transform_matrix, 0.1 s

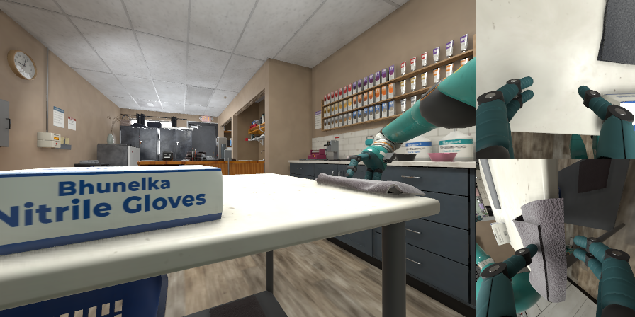R 506 -524 856, 0 76 -65, 1 -65 -76, 56, tips 0 -37 146, 12 36 147, -12 37 147. L 499 291 971, 29 0 -96, 1 -100 0, 70, tips 0 44 146, 12 -42 147, -12 -43 147. Head -20 0. Camera 174 -30 927, 94 -33 0, -33 -94 0
right matrix: 1.000 0.010 -0.004 0.506 0.009 -0.645 0.764 -0.524 0.005 -0.764 -0.645 0.856; gripper: 0.056; thumb: 0.000 -0.037 0.146; index: 0.012 0.036 0.147; middle: -0.012 0.037 0.147
left matrix: 0.956 0.009 0.293 0.499 0.008 -1.000 0.004 0.291 0.294 -0.001 -0.956 0.971; gripper: 0.070; thumb: 0.000 0.044 0.146; index: 0.012 -0.042 0.147; middle: -0.012 -0.043 0.147
head: -0.341 -0.004

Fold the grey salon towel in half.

right matrix: 1.000 0.010 -0.003 0.508 0.009 -0.624 0.781 -0.515 0.006 -0.781 -0.624 0.853; gripper: 0.058; thumb: 0.000 -0.038 0.146; index: 0.012 0.037 0.147
left matrix: 0.956 0.009 0.293 0.499 0.008 -1.000 0.004 0.291 0.293 -0.001 -0.956 0.971; index: 0.012 -0.043 0.147
